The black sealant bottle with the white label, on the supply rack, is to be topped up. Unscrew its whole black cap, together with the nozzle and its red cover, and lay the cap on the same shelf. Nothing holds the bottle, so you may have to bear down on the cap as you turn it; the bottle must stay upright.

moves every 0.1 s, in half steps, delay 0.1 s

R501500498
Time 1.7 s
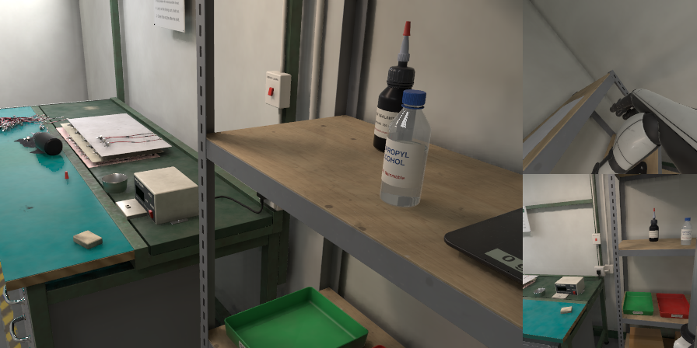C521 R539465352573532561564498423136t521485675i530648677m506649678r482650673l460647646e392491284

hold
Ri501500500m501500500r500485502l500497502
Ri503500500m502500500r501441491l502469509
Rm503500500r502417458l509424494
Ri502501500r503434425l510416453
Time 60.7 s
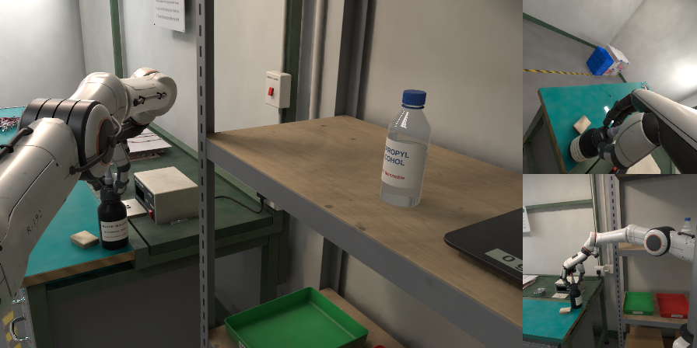C521 R411612523499599514412493547038t522539676i533598678m508597678r486560579l469559572e440543400

R501502496t500495500i500506500m500506500r500499502l500499502
Rt500489500i500507500m501509500r500496504
Rt499489501m501506500r500498508l501497507
Rt499494501r500499506l501498505
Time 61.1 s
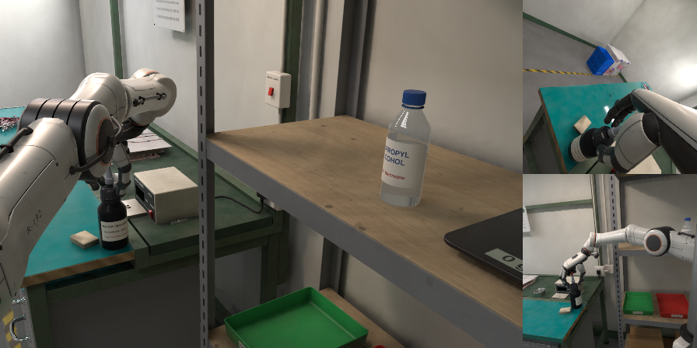C521 R411612523500599514412493546056t522529676i534605678m508606678r486557584l469557576e440543400

R501498496500502500500r500500504
R503498497496514505500r500500503l500500502
R501496498490526510500r500500503l500500502
R503496500488530511500r500500503l501500502
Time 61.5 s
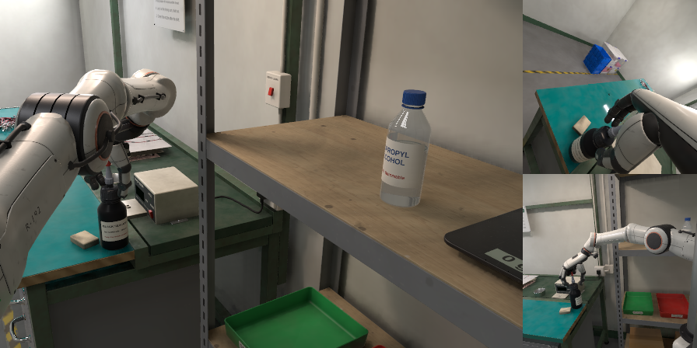C521 R411612523497600510417492556058t521527677i534606678m509606678r486557590l469556580e440541399

R503498500490532510500r500500503l501500502
R504496498492534509500r500500503l501500502
R503496497496536507500l500500503
R503498497498536506500
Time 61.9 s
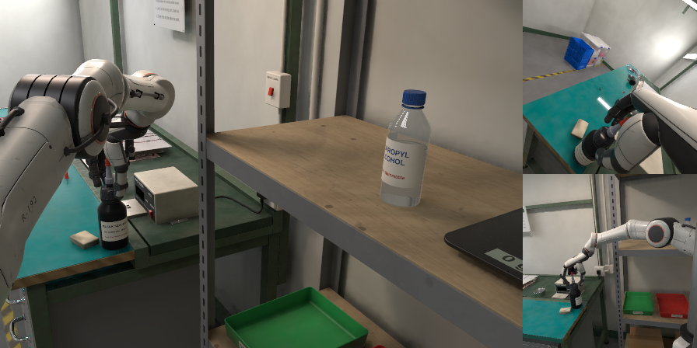C521 R411612523491600504438492578058t521527677i534606678m509606678r486557593l470556584e439532397

R501496498499534504500
R503496497499534504500
R503496497498536506500
R503498497496534507500
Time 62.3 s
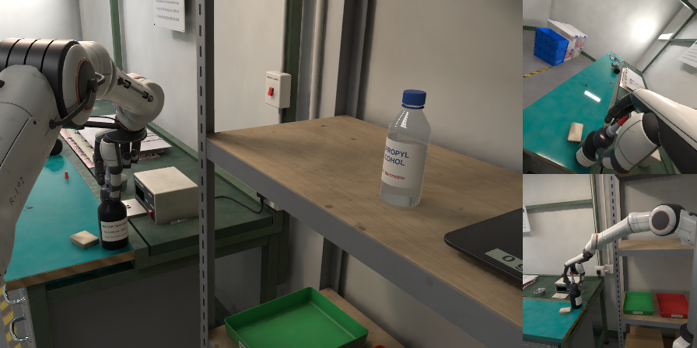C521 R412612523488599504459491591058t521527677i534606678m509606678r486557593l469556584e437522392

R503498497495534509500
R503498497497534510500
R505496497497532513500
R505498497497532513500
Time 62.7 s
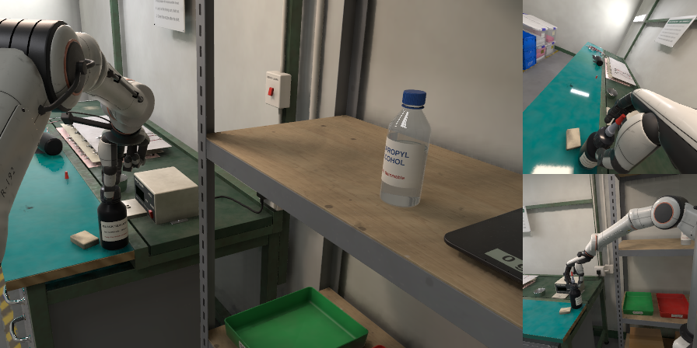C521 R411611523480598505484492598058t521527677i534606678m509606678r486557593l469556584e436518390

R505498497497532516500
R504500495499530517500
R507498495500528518500
R505500494500524516500
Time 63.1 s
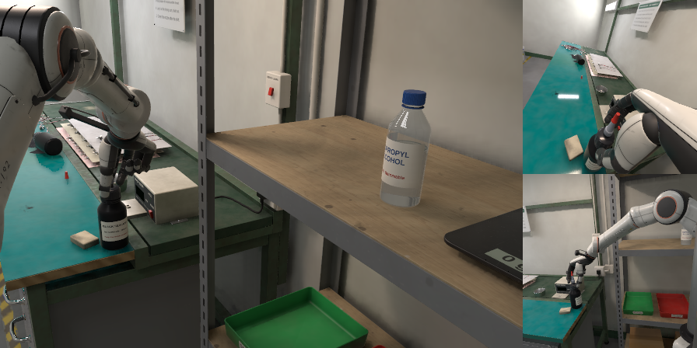C521 R412611523469594509509493599058t521527677i534606678m509606678r486557593l469556584e435514388

R505500494501520514500
R503498497501512508500
R503500497
hold
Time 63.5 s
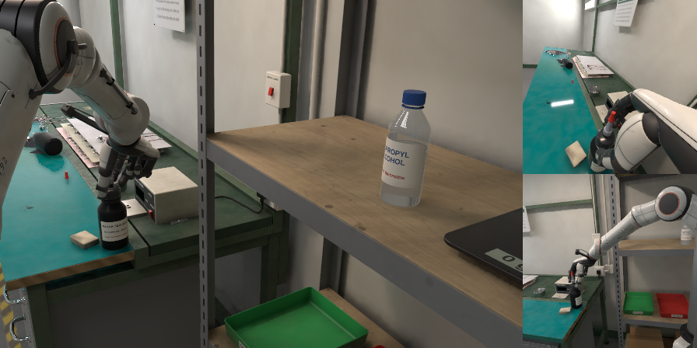C521 R412611523463592513520494598058t521527677i534606678m509606678r486557593l469556584e435513387

hold
Rt500503500i500497500m500497500
Rt500509500i500492500m500492500
R500496497t500512500i500488500m500488500
Rt500511500i500488500m500488500
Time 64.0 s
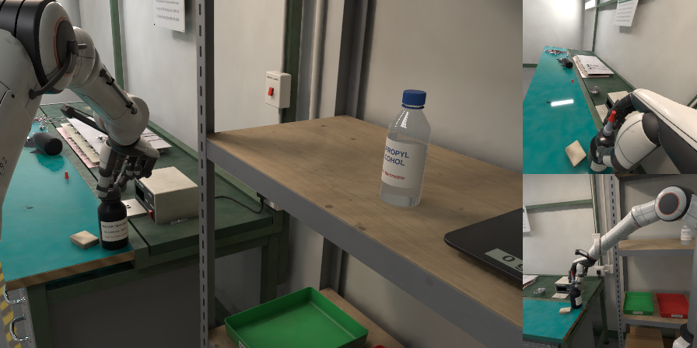C521 R412611523464592513519494598041t522535677i534598678m509598678r486557593l469556584e435513387

Rt500501500i500499500m500499500
Rt501508498i499499499m500497498r500500498l501500498
Rt501518495i499495498m500493496r500500496l501501496
Rt502524493i499490497m500488495r500500496
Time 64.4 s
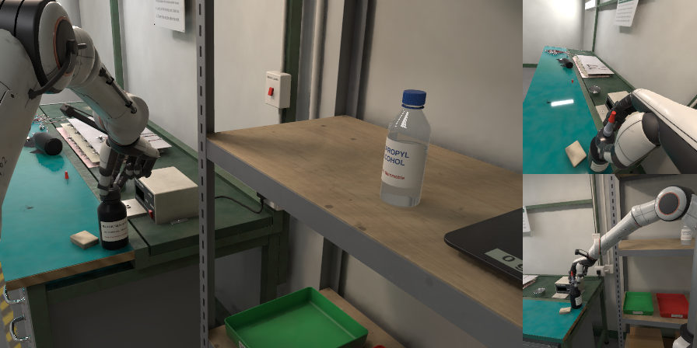C521 R412611523464592513519494598034t522540676i533594678m509596678r486557591l470556582e435513387

R501500496t502522493i499490497r500500496l501501496
R501510496t502524493i499489497m499485495r500500496l501501497
R501522493m499484495r500501496l500501497
R500530490t501523493r500501496l500500497
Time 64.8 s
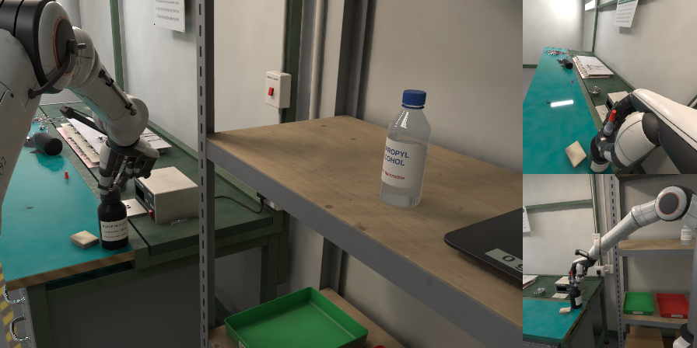C521 R412612523464592515520492598031t523541676i534591676m508596678r486558585l470558577e435513387

R499538489i498491498m500485495r499501496l500501497
R498540490
Rt501524493m500486496r499501497l500501497
hold
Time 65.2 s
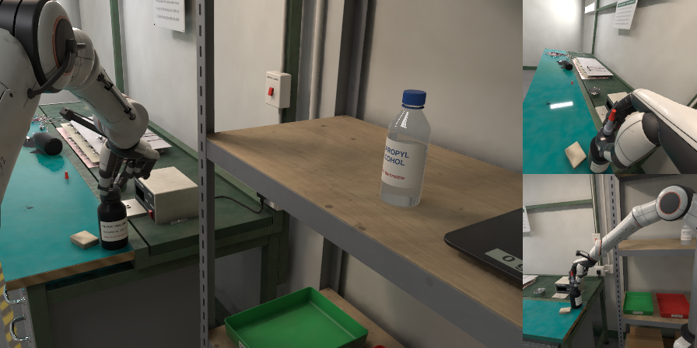C521 R412612523463592516520491598031t524541676i534591677m509596678r486558582l469559574e435513387

Rr500502498
R498538490493498499500
R498540490492490494500
R498540490492482485500m499486495r500502499
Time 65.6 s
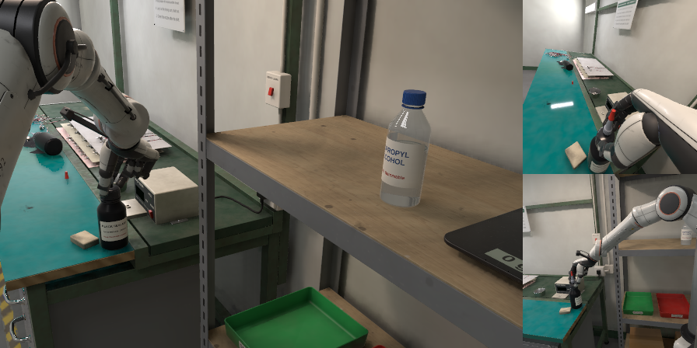C521 R412612523464592514517491598031t524541676i534591677m509595678r486560580l469559573e435513387

R495540491493476481500
R495540491492472478500
R495542491492468478500
R495542491494466479500
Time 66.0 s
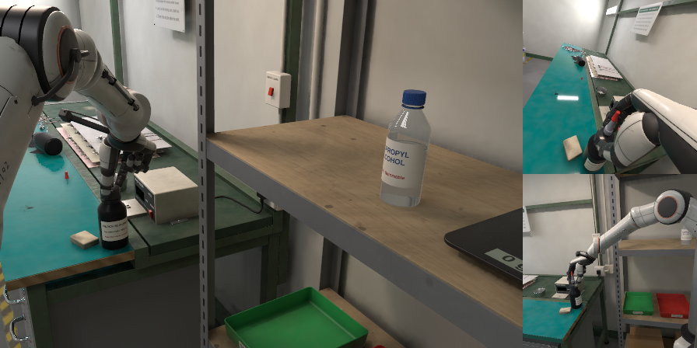C521 R412611523477597508493490599031t525541676i534591676m508595678r486561579l469559573e435516389

R495542488495466481500
R495544488497466482500
R496544489497464482500
R497544487496464483500
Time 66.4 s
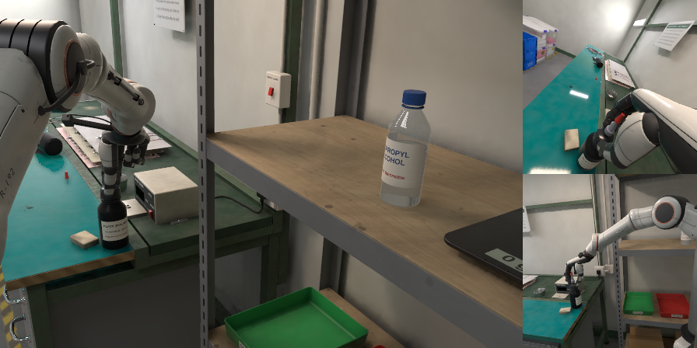C521 R412611524486599507467489594031t525541676i533591676m508594678r486561579l469559573e436520391

R497546487496464486500
R497546487496464489500
R499548486496462489500
R500548487498462490500
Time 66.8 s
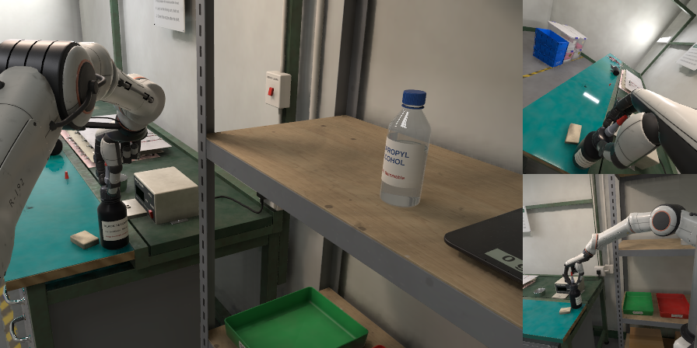C521 R411611524490599507445489583031t524541676i533591676m508594678r486561579l469559573e438527395

R500548487498462490500
R499550486499462489500
R499550486501464486500
R500550484503466484500
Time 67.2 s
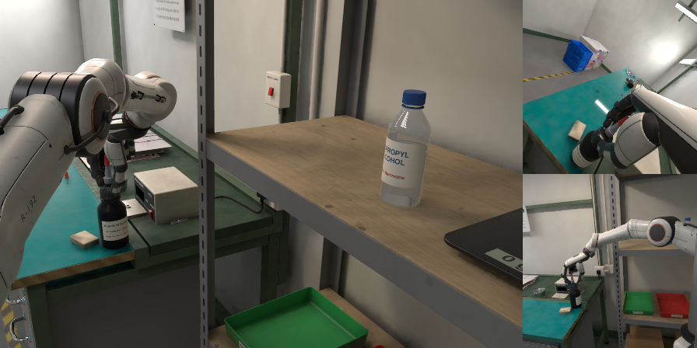C521 R411611524493599510425488565030t524541676i533592676m508593677r486561579l469559573e440536398

R500550484506466484500
R500552484508466484500
R501552486507470485500
R501552486505476488500
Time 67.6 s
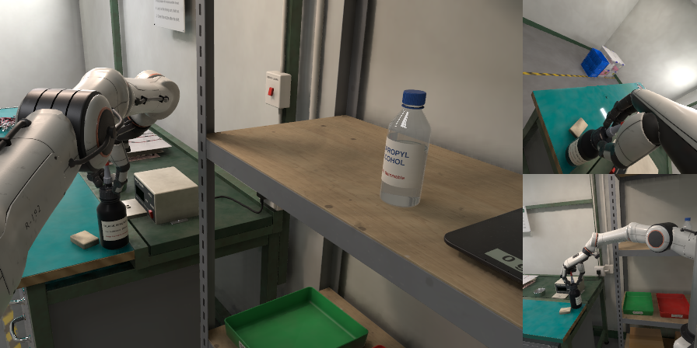C521 R411611524496598519410488542030t524541676i532592676m508592677r486561579l469559573e441541399

R505554488500486490500
Rt499520494i500492499m500492497
R503552490t499515496i500494500m500494498r499499501
Rt499510498i501497501m500496499r500499502l501499502
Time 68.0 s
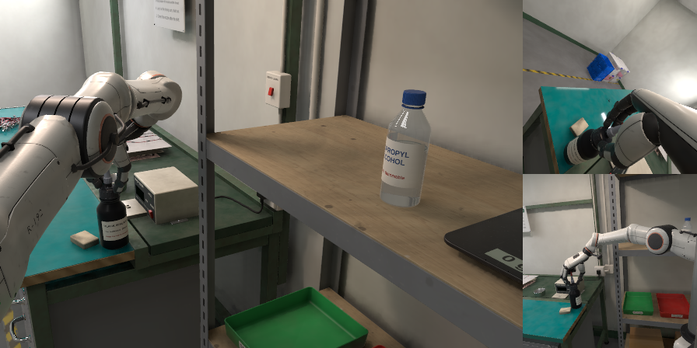C521 R411611523495598520409488539030t523540676i532592676m508592677r486561580l469559573e441542400

R502550491t499505499i501499502m501499500r500499503l501499503
R502538491494502492500t499503500i501500502m501500500r500499505l501498504
R501526493494504492500t499504499r500498505l501499504
R502514494492504494500l501499503
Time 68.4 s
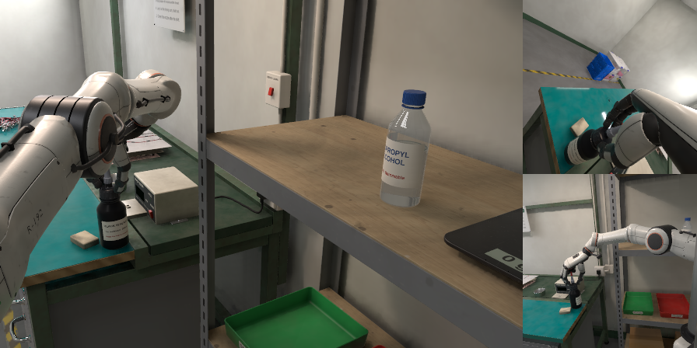C521 R411610523496598519409489541032t522539677i533591676m509593677r486559585l470557577e441542400

R502504494494504495500t500504499
R502504494t500501500i500500499r500501499l500500499
R499506494498502496500t500498500i500500499m499500500r500501498
Ri500501500m500501500
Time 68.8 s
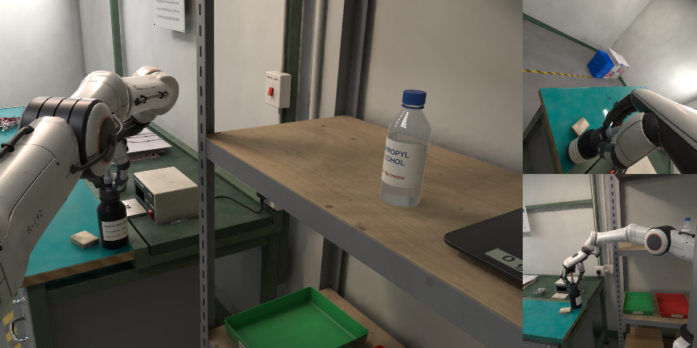C521 R411610523498599516410491543032t522539676i533591676m509593677r486559586l469557578e440543400

Rt501497500i500502500m500502500l500500499
Rt501497500i500504500m500503500
Rt500494500i500508501m500507500r500500501l500500501
Rt499491500i500515502m500511500r500498504l501499503
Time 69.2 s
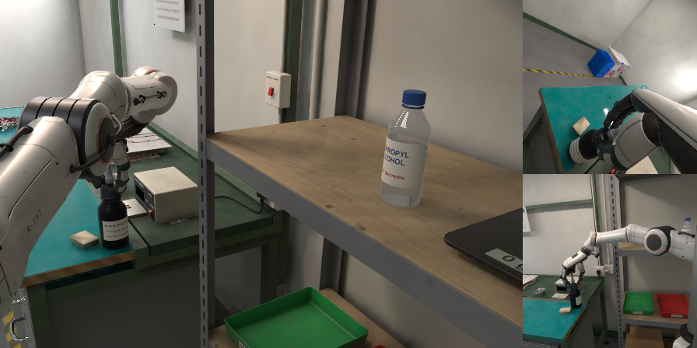C521 R411611523499599516410492543041t522534676i533596676m509597677r486559585l469557577e440543400

Rm500510500r500498506l501498504
Ri501505500m500505500r500499506l501498504
Ri501499500r500500503l500500502
Rr500500503l500500502
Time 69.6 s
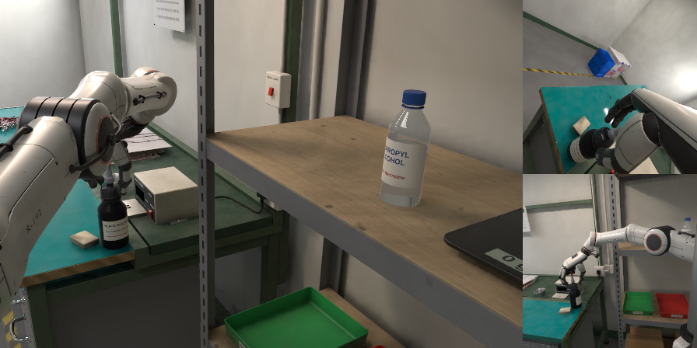C521 R411611523499599516410492543058t521527676i534606678m509607677r486557592l470555582e440543400

R501498496500502500500l500500502
R503498497496512505500l501500502
R503496500491524508500
R504498498488530508500
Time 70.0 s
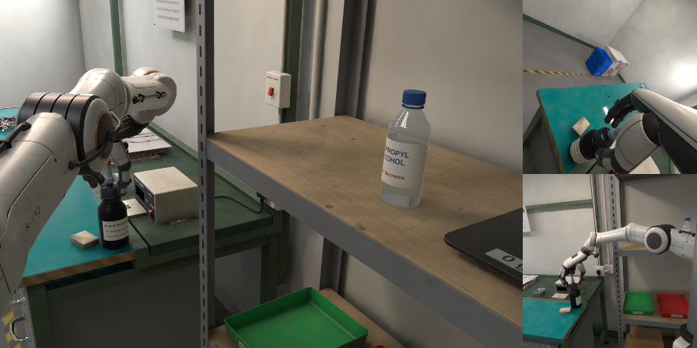C521 R411611523498599512415492552058t521527676i534606678m509607677r486557594l470555584e440541399

R503500497490530510500
R503498497491530511500
R503498500492532509500
R503498500495532506500
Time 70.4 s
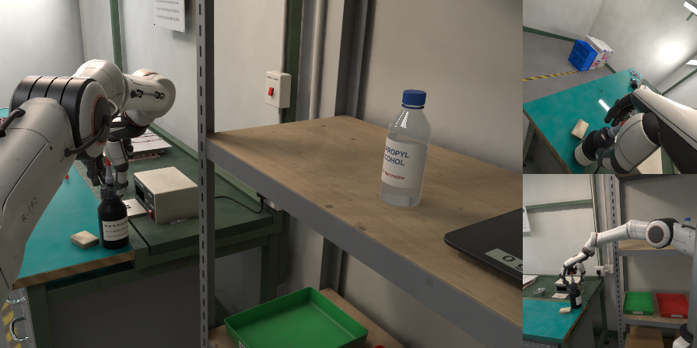C521 R411611523492600505431491571058t521527676i534606678m509607677r486557594l470555584e440534397

R501498496498532506500
R501498496499532504500
R503498497497534503500
R503500497497534503500
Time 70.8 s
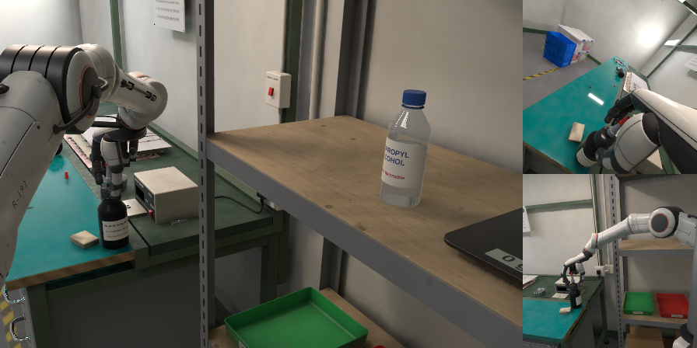C521 R411611523489599504451491587058t521527676i534606678m509607677r486557594l470555584e438524393

R503498497498532506500
R503498497496532507500
R504498498497532510500
R503500497497530510500
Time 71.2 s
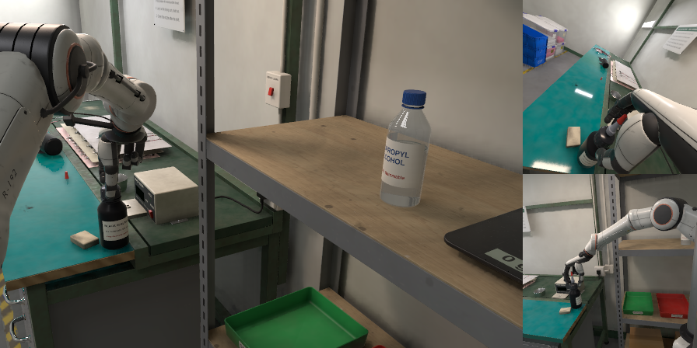C521 R411611523484599505476491597058t521527676i534606678m509607677r486557594l470555584e436519391

R505500497495530512500
R505500497497528513500
R505500497499528514500
R504500495499528517500
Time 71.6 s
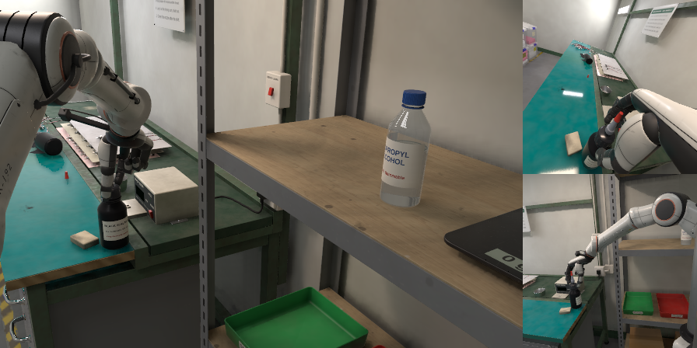C521 R412612523475596507499493600058t521527676i534606678m509607677r486557594l470555584e435516389

R504500495500526518500
R505502494500522516500
R505500494500520513500
R504498495501512508500
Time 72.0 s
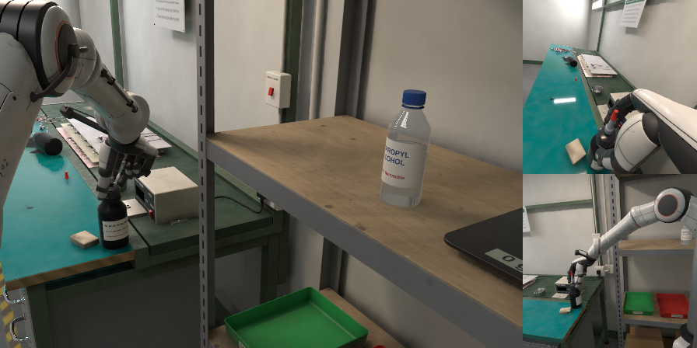C521 R412612523463592513519494598058t521527676i534606678m509607677r486557594l470555584e435513387

hold
hold
hold
R502498501t500504500i500497500m500496500
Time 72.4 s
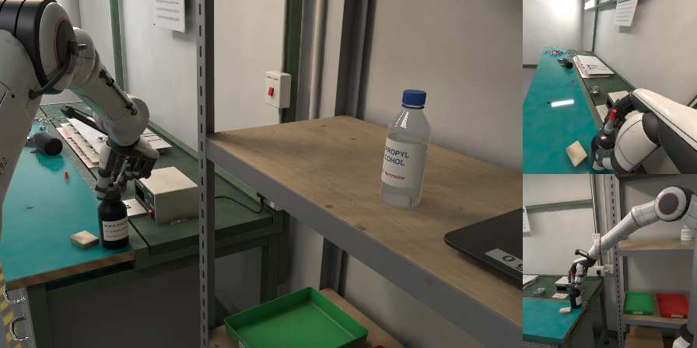C521 R412612523463592513520494598058t521527676i534606678m509607677r486557594l470555584e435513387

R499498504t500506500m500498500r500500499l500501499
Rt500501500i500499500r499500500l500501500
Rt500502500i500499500m500499500
Rt501510498i499495499m500494499r500500497l500500498
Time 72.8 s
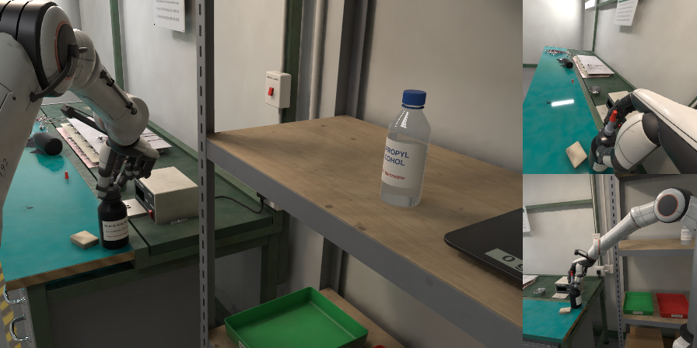C521 R411612524463592513519494598052t521531676i534603678m509604677r486557594l470556584e435514387

Rt500504500i500496500m500496500r501500500l500500501
Rt499506501i500492501m500492501r500500501
Rt499507501i500491501m500490501
Rt500501500i500500499m500499500l501500500
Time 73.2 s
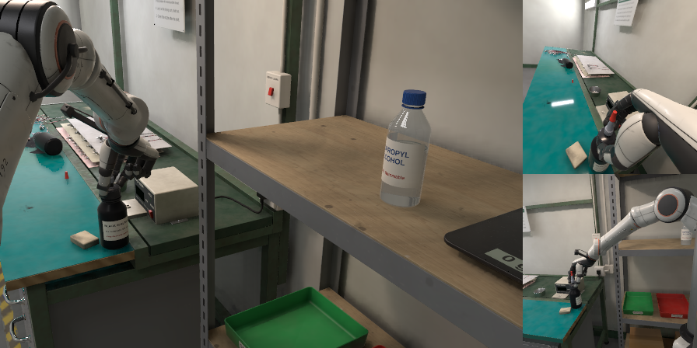C521 R411612524463592513519494598037t521537677i534595679m509597679r486557594l469556585e435514387

Rt501511496i499498498m500497497r500501497l501500497
Rt502522493i499493497m500492495r500500496l501500496
R501504496t502523493i499490498m500488496r500500496
R501516496t502523494i499488498m499486496r500500496l501501496
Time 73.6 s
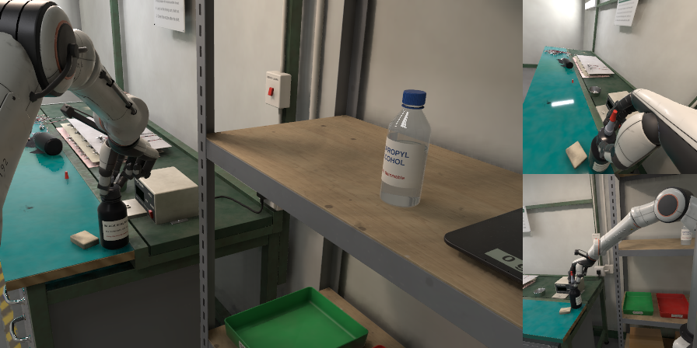C521 R411612524463592513519494598035t522540675i534595677m509598677r486557590l470556581e435514387

R501526493r500500496
R500536490i498489497r500501496l501501497
R499540489t501524493m500488496r500501496l500501497
hold
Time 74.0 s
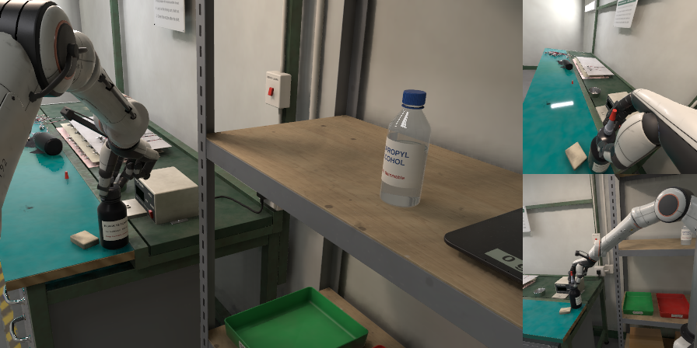C521 R411613524463592515520492598034t525540676i534595677m509596677r486558584l470558576e435514387

R498538490r500501496l500501497
hold
Rr499501497l500501497
R498538490494494495500
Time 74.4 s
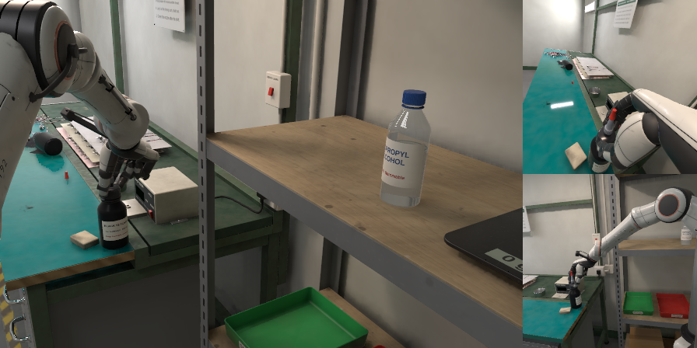C521 R411613524463592515520492598034t525540676i534595677m509596677r486559581l469559573e435514387

R496542489493486489500r499502498
R495542491493480484500
R495542491494474479500
R495542491495470478500
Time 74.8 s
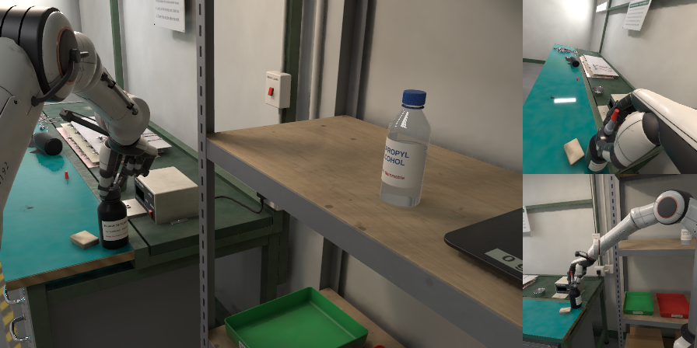C521 R412613524471595510505491599034t527540675i534596677m509596677r485560579l469559572e435516389

R494540492495468481500
R494540492497466482500
R495540491498466483500
R495540491500466484500
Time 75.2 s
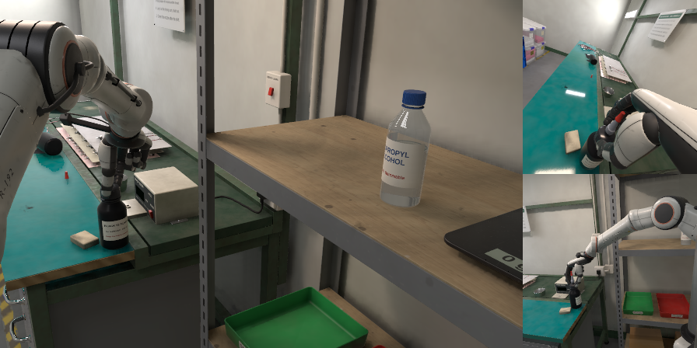C521 R411613524483598505480491598034t528541675i534597677m509596677r485560579l469559572e436520391

R496542492500466484500
R496542492500464487500
R496542492500464490500
R496542492501464493500
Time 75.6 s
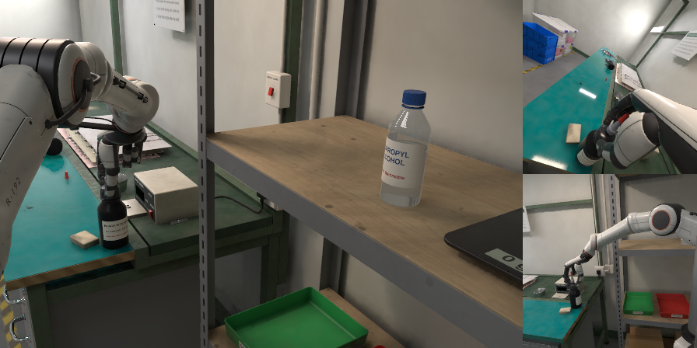C521 R411613524490599504455492589034t528541675i534597677m508596677r485560579l469559572e437526394

R496542492502462494500
R496542492502464494500
R496542492502464494500
R496542492504464493500
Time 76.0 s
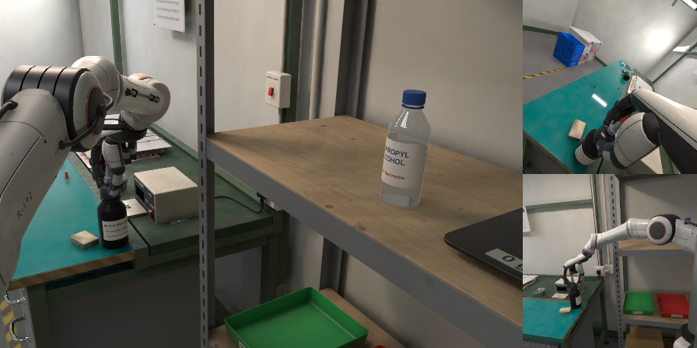C521 R411613524493600505433491573034t526542675i534597677m508597677r485560579l469559572e439536398

R498542490508464491500
R496542489509466489500
R496542489510468490500
R498542490510468490500
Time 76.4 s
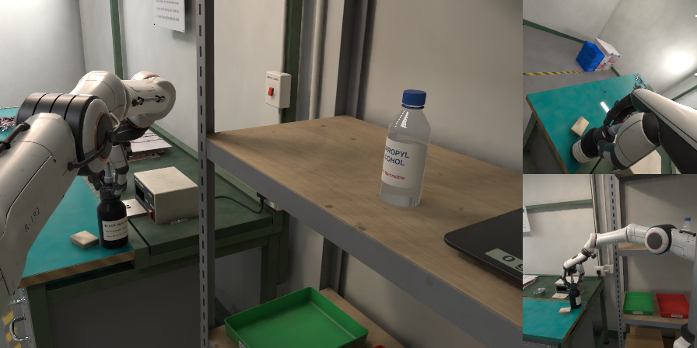C521 R411613524498599513416491554034t524542675i534597677m508598678r485560579l469559572e440542400

R498542490509472492500
R498542490507480495500
hold
hold
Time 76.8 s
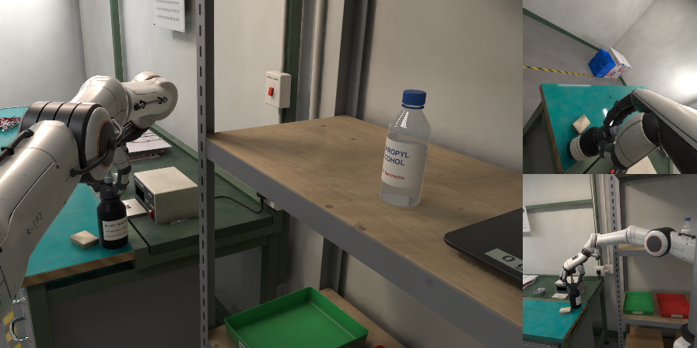C521 R411613524499598519409491541034t522542675i534597677m508598678r485560579l469559572e440544400

hold
R499530494497500500500
R501520496494504501500
R500510497494506501500
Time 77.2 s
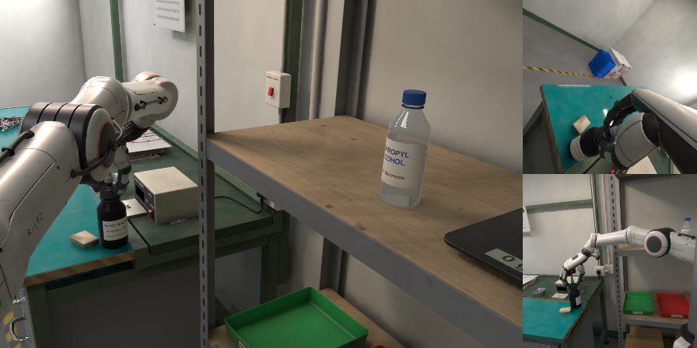C521 R411613524499599516410492543035t522542675i534597677m508598678r485560579l469559572e440545400

R498502499497506500500t501517496i499490498m500489496r500501500
R497502497t501506499i499497500m500496499
Rt501500500i500501500m500501500r500499500
Rt501500500i500502500m500502500r500499500
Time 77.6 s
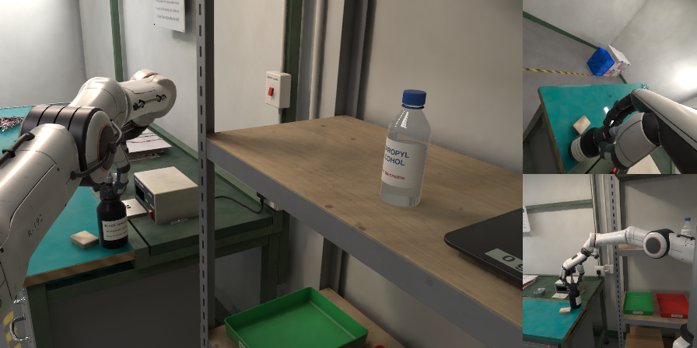C521 R411612524499599515411493545038t522539675i534597677m508599678r486560580l469559572e440545400

Rt500499500i500503500m500502500
R500502497t500499500i500503500m500502500
Rt500493500i500506500m500505500r500500502l500499502
Rt500489500m500505499r500497504
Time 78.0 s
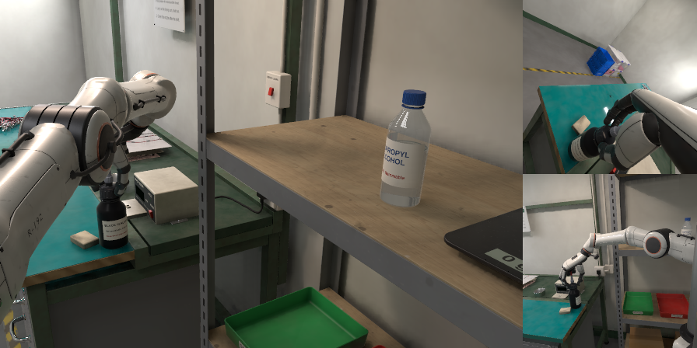C521 R411613524499599515411493545048t521535676i534603677m508604678r486559581l469558573e440545400

Rt500489501r500498508l501498507
Rt500495501i500502501r500499506l501498505
R503498497499502502500r500500504l502497505
R503496497493514505500r500500503l501498504
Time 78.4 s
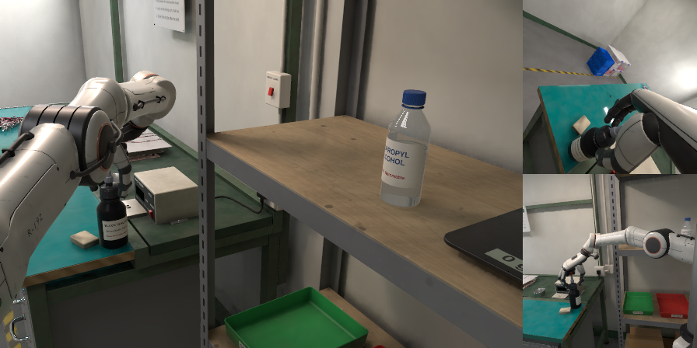C521 R411613524499599515411492545058t521527676i534606678m508606677r486557588l470556579e440546401

R504496498490526510500r500500503
R503494500488532511500r500500503l500500502
R503496500490534510500r500500503l500500502
R503498497492534509500r500500503l500501502
